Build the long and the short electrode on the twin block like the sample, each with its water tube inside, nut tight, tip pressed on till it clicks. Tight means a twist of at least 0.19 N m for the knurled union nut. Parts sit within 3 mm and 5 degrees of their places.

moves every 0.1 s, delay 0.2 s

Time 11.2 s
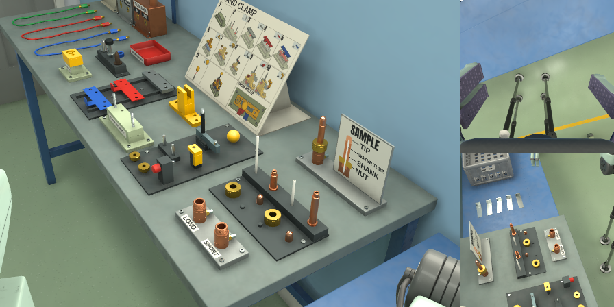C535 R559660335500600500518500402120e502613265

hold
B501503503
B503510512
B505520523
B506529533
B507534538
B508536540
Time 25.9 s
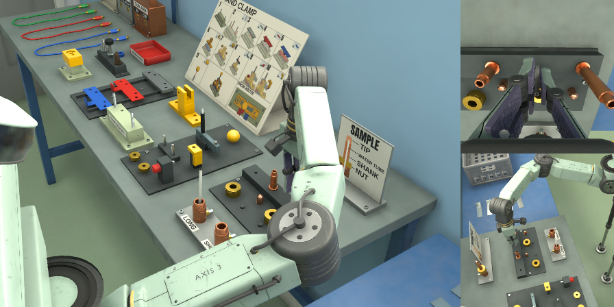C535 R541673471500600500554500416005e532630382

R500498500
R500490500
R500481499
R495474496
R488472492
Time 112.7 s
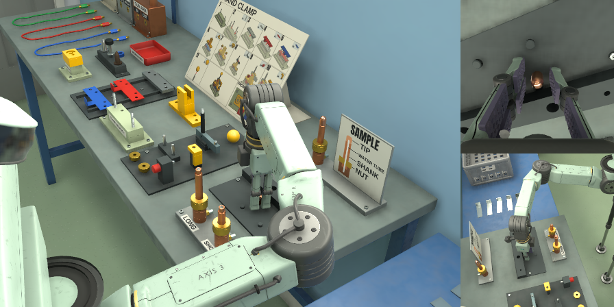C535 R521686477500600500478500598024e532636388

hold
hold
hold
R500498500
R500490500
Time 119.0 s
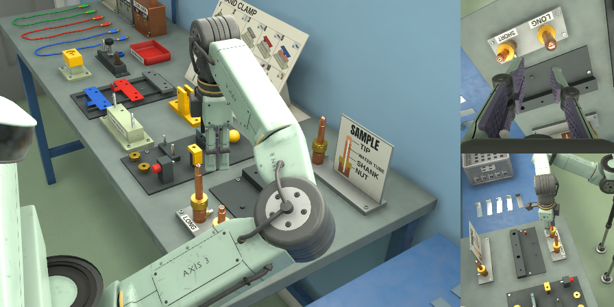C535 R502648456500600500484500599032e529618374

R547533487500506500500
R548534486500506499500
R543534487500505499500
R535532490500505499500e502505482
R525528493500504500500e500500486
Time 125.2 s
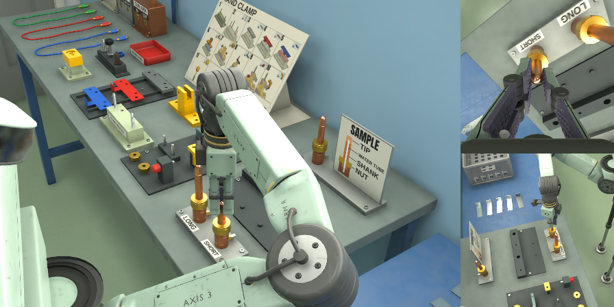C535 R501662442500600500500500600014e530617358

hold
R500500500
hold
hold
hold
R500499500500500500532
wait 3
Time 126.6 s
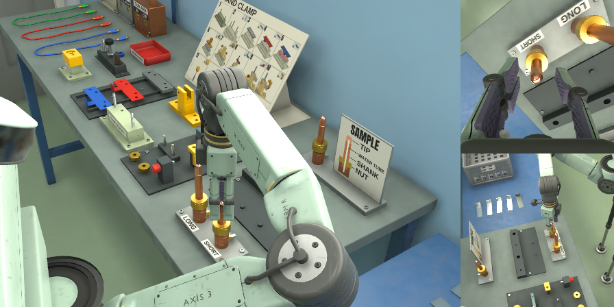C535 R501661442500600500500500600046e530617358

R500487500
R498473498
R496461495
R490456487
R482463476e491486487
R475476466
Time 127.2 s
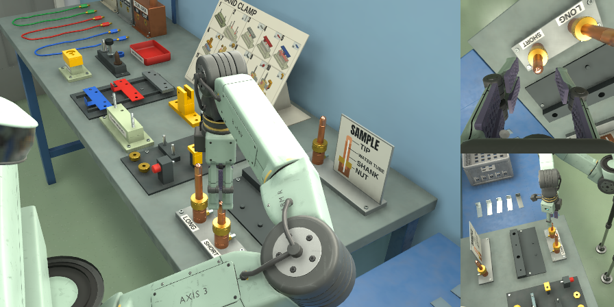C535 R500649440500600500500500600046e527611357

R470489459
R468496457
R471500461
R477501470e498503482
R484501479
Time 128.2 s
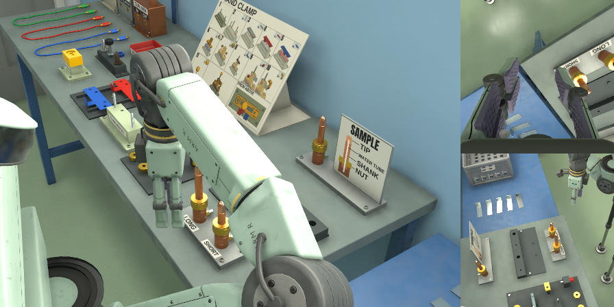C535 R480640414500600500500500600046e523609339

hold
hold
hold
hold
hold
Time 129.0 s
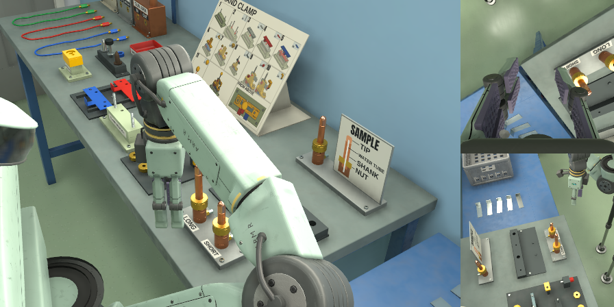C535 R480640414500600500500500600046e523609340

done
